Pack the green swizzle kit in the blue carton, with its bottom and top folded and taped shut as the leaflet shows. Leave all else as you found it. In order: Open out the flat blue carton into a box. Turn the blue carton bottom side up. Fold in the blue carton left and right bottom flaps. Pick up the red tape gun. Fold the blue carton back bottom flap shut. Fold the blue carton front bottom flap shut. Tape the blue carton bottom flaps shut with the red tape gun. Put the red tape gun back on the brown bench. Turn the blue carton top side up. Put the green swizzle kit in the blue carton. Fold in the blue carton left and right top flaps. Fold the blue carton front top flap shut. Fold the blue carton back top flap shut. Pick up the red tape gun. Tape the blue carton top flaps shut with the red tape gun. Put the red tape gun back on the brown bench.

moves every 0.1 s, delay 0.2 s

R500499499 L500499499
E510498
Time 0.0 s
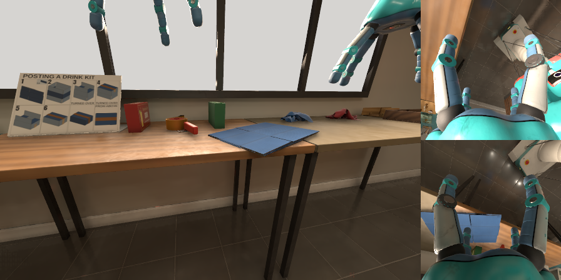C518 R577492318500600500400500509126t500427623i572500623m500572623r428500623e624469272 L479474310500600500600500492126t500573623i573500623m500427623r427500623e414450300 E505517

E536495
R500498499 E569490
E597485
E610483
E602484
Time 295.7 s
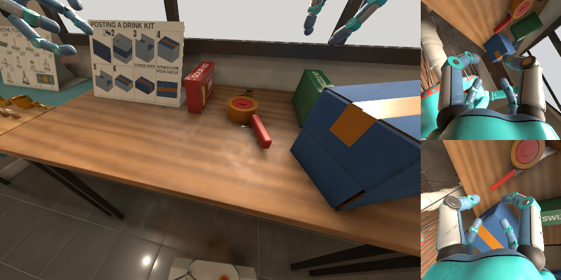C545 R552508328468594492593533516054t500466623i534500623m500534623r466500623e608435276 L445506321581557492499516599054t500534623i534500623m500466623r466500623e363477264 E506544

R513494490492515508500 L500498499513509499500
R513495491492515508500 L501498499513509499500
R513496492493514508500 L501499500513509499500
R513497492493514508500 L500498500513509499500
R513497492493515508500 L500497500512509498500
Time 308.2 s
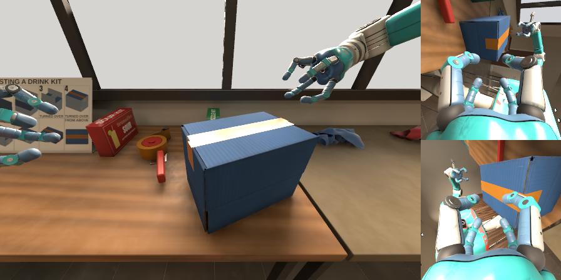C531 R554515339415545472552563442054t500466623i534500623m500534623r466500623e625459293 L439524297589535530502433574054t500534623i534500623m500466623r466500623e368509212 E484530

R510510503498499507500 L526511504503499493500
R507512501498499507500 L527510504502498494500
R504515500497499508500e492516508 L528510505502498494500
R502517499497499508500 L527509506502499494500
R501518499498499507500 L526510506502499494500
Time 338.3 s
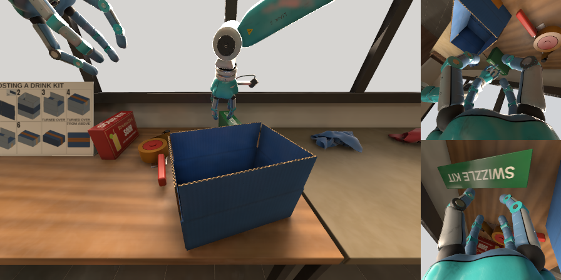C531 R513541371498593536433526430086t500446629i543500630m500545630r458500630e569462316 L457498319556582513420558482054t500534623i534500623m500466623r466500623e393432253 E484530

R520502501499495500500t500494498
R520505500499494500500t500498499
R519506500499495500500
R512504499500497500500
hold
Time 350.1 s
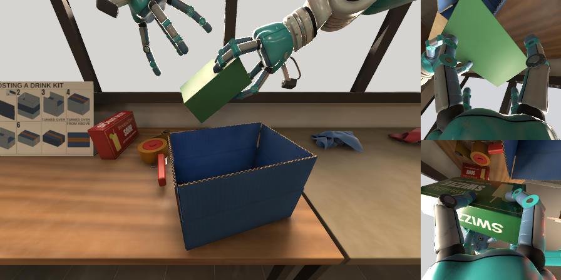C531 R511509334418554517455456422074t500459622i541500622m500546623r455500623e619459298 L486496344556582513420557482126t500573623i573500623m500427623r428500623e424442272 E484530

R500497498i454500479m497452480
Rm497452480
Rm497452480 Lt500502499i502500499m500498499r497500499
Rm497452480 Lt500511495i511500495m500489495r488500495
Rm497452480 Lt500522487i522500486m500477486r477500487
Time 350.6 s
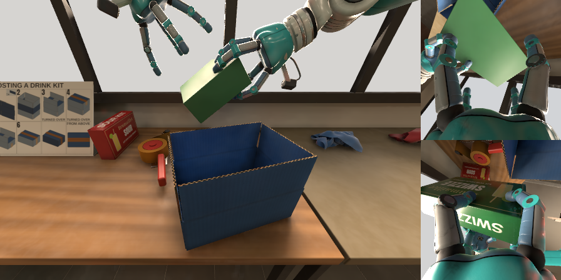C531 R511509334418554517455456422074t500459622i541500622m500546623r455500623e619459298 L486496344556582513420558482126t500573623i573500623m500427623r428500623e424442272 E484530

Rm497452480 Lt500527480i527500479m500473479r473500479
Rm497452480 Lt500521481i522500480m500479480r479500480
Rm497452479
Rm497452479
Rm497452479 Lr495500494
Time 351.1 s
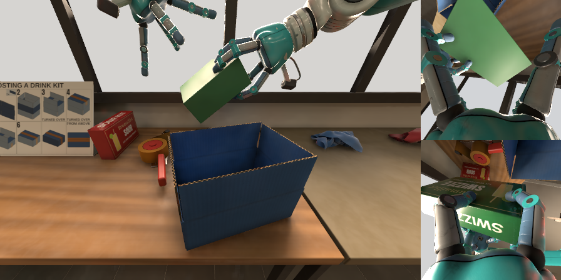C531 R511509334418554517455456422074t500459622i541500622m500546623r455500623e619459298 L486496344556582513420558482126t500598607i596500608m500405609r405500609e424442272 E484530

Rm497452479
Rm497452479 L501500498
Rm497452479 L504503499
Rm497452479 L507506499
Rm497452479 L508508499
Rm497452479 L508508499500500499500
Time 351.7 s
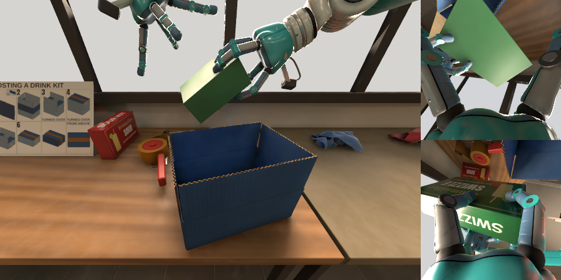C531 R511509334418554517455456422074t500459622i541500622m500546623r455500623e619459298 L486496344556582513420558482126t500605599i604500600m500398603r397500602e425442272 E484530

Rm497452479 L509509500
Rm497452479 L510509500
Rm497452479 L510510500
Rm497452479 L509510500
Rm497452479 L508510500
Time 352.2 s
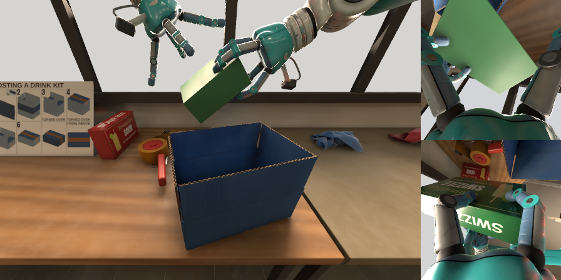C531 R511509334418554517455456422074t500459622i541500622m500546623r455500623e619459298 L491502345557581512421558482126t500605599i604500600m500398603r397500602e428446274 E484530

Rm497452479 L508509501500500499500
Rm497452479 L508509500
Rm497452479 L507507499
Rm497452479 L506505499500500500500
Rm497452479 L504503499
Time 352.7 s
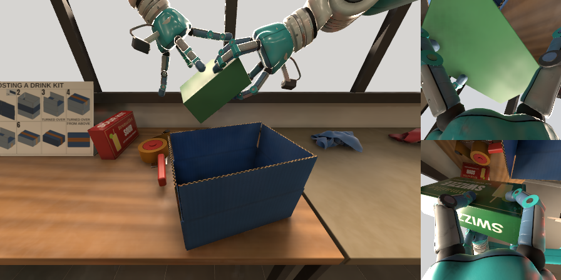C531 R511509334418554517455456422074t500459622i541500622m500546623r455500623e619459298 L495508345558581512421559481126t500605599i604500600m500398603r397500602e431451276 E484530

Rm497452479 L502501499
Rm497452479
Rm497452479
Rm497452479r547500478
Rm497452479
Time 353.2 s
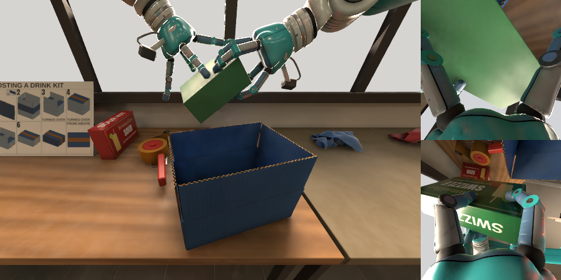C531 R511509334418554517455456422074t500459622i541500622m500546623r455500623e619459298 L497510346558581512421559481126t500605599i604500600m500398603r397500601e433452276 E484530

Rm497452479
Rm497452479 L500497498
Rm497452479
Rm497452479
Rm497452479
Rm497452479
Rm497452479
Ri455500480m497452479 L502500498
Rm497452479 L503501498
Rm497452479 L502501498
Rm497452479
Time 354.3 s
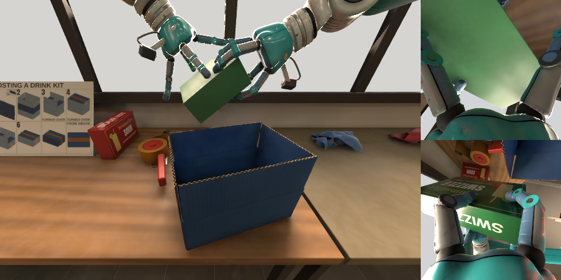C531 R511509334418554517455456422074t500459622i541500622m500546623r455500623e619459298 L497510346558581512421559481126t500605599i604500600m500398603r397500601e433452276 E484530

Rm497452479
Rm497452479
Rm496452479 Lt500494507m500502503
Rm496452479 Lt500480518m500511510
Rm496452479 Lt500470523m500516514
Rm496452479 Lt500478515m500517513
Rm496452479 Lt500478510m500518511
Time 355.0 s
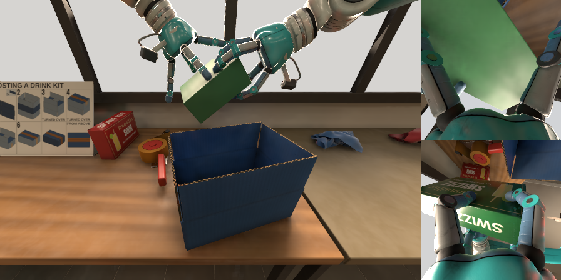C531 R511509334418554517455456422074t500459622i541500622m500546623r455500623e619459298 L498511345558581512421559481126t500598607i604500600m500401606r397500601e433452276 E484530

Rm496452479 Lt500486505m500518510
Rm496452479 Lt500485505m500519508
R500497498m496452479 Lm500516506
Rm496452479 L502498498m500517505
Rm496452479 Lm500520506
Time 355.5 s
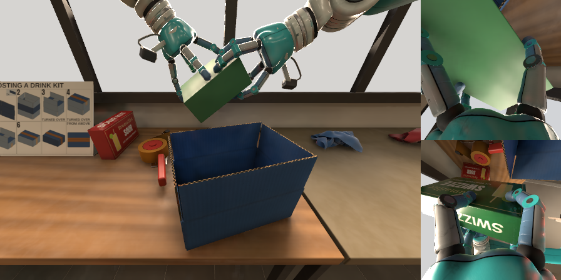C531 R511509334418554517455456422074t500458622i541500622m500546623r455500623e619459298 L497511346558581512421559481126t500570624i604500600m500425623r396500601e433452276 E484530

Rm496452479
Rm496452479 Lm500520505
Rm496452479
R499498498500500501500t500525493i464500488m498462488r538500487
Rt500509498i487500498m499486498r514500498
Rt500499500i501500500m500501500r499500500
Rt500498500i502500500m500502500r498500500
Rt500498500i502500500m500503500r497500500
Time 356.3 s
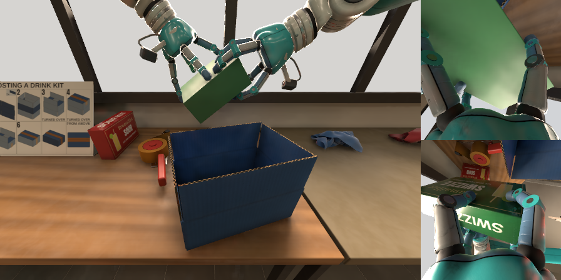C531 R511509334418554517455455423075t500458622i541500623m500546623r455500623e619459298 L497511346558581512421559481126t500573623i604500600m500431624r396500600e433453276 E484530

R500498499501499500500t500497500i503500500m500503500r496500500
Rt500494500i507500500m500506500r494500500
Rt500494500i508500500m500505500r497500500
Ri507500500m500501500r499500500
Rt500498501i502500500m500498500 L500496499500500500500
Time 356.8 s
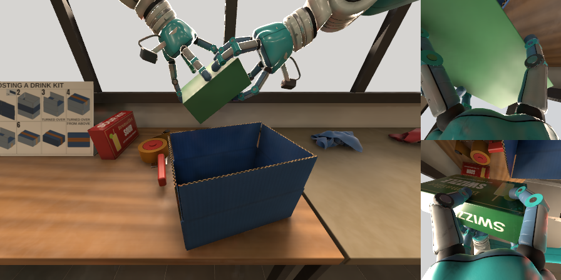C531 R511509334418554517455456422089t500449623i549500623m500552623r449500623e619459298 L498512345558581512421559481126t500573623i604500600m500431624r396500600e433453276 E484530

Rt500500501m500497500
Rt500501501i498500500 L500496499
Rt500502500
Rt500504500i495500500m500496500r505500500
Rt500508500i489500500m500490500r511500500
Rt500511499i485500499m500486499r515500499
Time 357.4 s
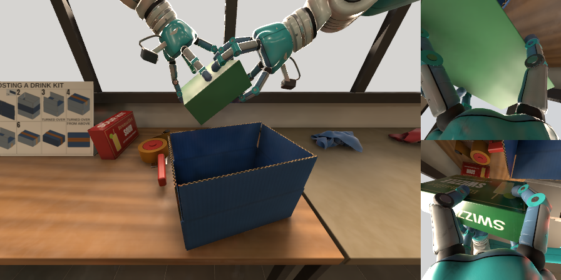C531 R511509334417554517455456422091t500447623i552500623m500551623r448500623e619459298 L498512345558581511421559481126t500573623i604500600m500432625r396500600e433453277 E484530

Rt500507500i492500500m500492500r508500500
R500498498t500506500
R500499497t500504500i497500500m500496500r501500500
Rt500503500i498500500m500497500r499500500
Ri499500500m500498500
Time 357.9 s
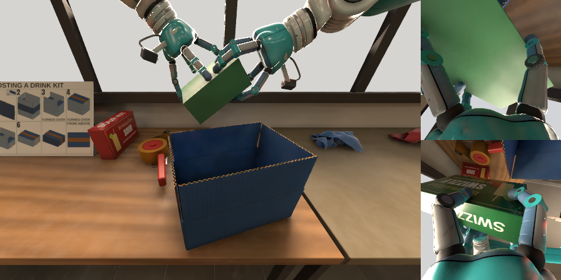C531 R511509334418554517455456422081t500451623i545500623m500546623r457500623e619459298 L498511345558581511421559481126t500573623i604500600m500432625r396500600e433453276 E484530

Rt500502500i500500501m500499500r499500500
Ri501500500r499500500
Rt500501500m500499500
Rt500501500i499500500m500499500r501500500
Rt500499500i501500500m500501500r499500500
Rt500497500i502500500m500503500r497500500
Rt500496500i504500500m500505500r496500500
Rt500493500i510500500m500509500r489500500
Rt500495500
Ri506500500
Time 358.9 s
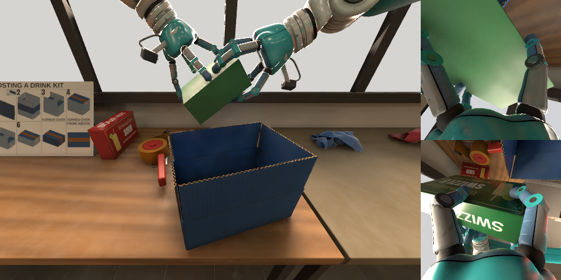C531 R511509334418554517455456422088t500448623i549500623m500549623r453500623e619459298 L498511346558581512421559481126t500574623i604500600m500432625r396500600e433453276 E484530

hold
hold
hold
hold
hold
hold
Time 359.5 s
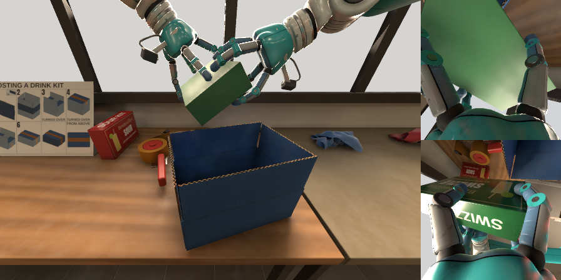C531 R511509334418554517455456422100t500443623i557500623m500556623r444500623e619459298 L498512346558581511421559481126t500574623i604500600m500432625r396500600e434453277 E484530

R506497496
R511495494
R516491493
R518487492
R521484492
R524482493
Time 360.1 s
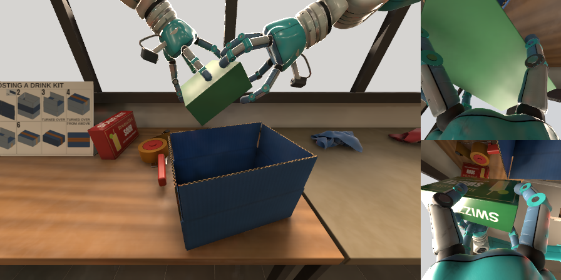C531 R515508332418554517455456422100t500443623i557500623m500556623r444500623e623459295 L498512345558581511421559481126t500574623i604500600m500432625r396500600e434453276 E484530

R526481493
R526480492
R524483491
R520488491500499499500
R515494494500498497500
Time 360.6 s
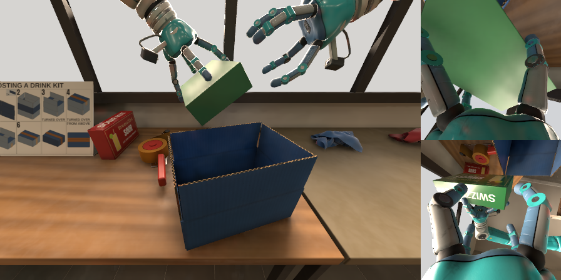C531 R528499329418554517455456422100t500443623i557500623m500556623r444500623e633456283 L498511346558581511421559481126t500574623i604500600m500432625r396500600e433453277 E484530

R512499498500497495500
R510502502500496493500 L499496496501503501500
R508504504500495493500 L499497493502507503500
R505507506500494492500 L499497491502509504500
R504510507500494491500 L499497490502510505500
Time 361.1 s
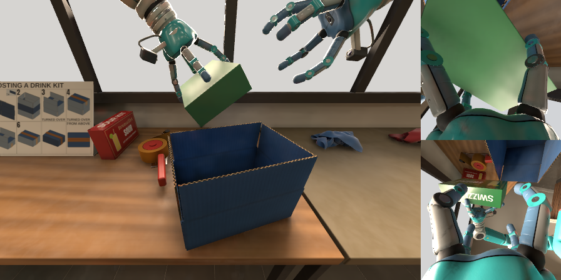C531 R537498328422561513456460420100t500443623i557500623m500556623r443500623e636454278 L498512345557582510420558484126t500574623i604500600m500432625r396500600e433453277 E484530

R503511509500494490500 L498496489503511505500
R503511509500494490500 L498496488503512506500
R504511509500493490500 L497496488503512506500
R504512508500493490500 L498497487503513507500
R504512508500494490500e487500515 L497498487503514507500
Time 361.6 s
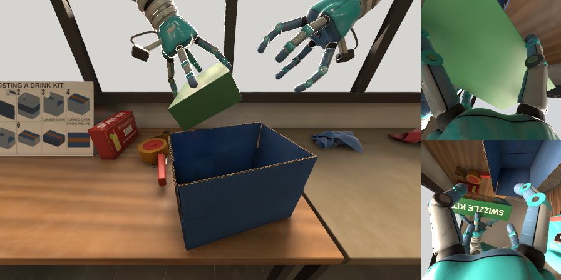C531 R539504333432573504459467415100t500443623i557500623m500556623r443500623e632456285 L497512340550587504413550504126t500574623i604500600m500432625r396500600e434451276 E484530

R503511507500494490500 L498498486503515507500
R503511507500494490500 L497498486504515507500
R503512507500494490500 L498498485504515507500
R503511508500494491500 L497497485504515508500
R503511508500494491500 L498497485503515508500
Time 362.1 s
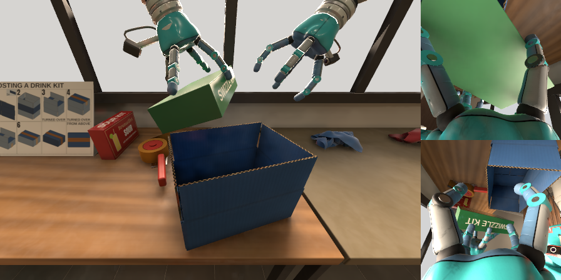C531 R541512337447585496464473411100t500443623i557500623m500556623r443500623e625457292 L495513333538592497412537530126t500574623i604500600m500432625r396500600e435448275 E484530

R503511507500494490500 L498497486503515508500
R503512507500494490500 L498498486504516508500
R503512508500494490500 L498498486504515507500
R503512509500494490500 L498498486503515507500
R503512508500494490500 L497498486503514507500
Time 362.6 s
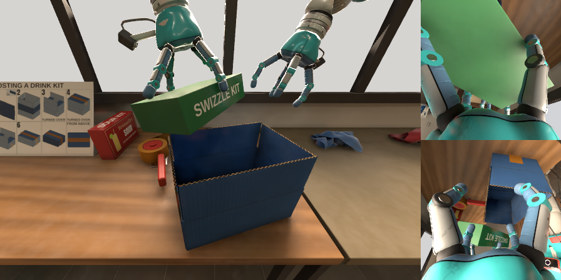C531 R543519342463593490470478407100t500443623i557500623m500556623r443500623e618459300 L493514326523597495420521557126t500573623i604500600m500432625r396500600e437443274 E484530

R503511507500494491500 L497498486503514507500
R502506504500496495500 L497500487503513507500
L498501488503512507500
L499500489502511506500
R500498499 L499500489502510505500m500501500
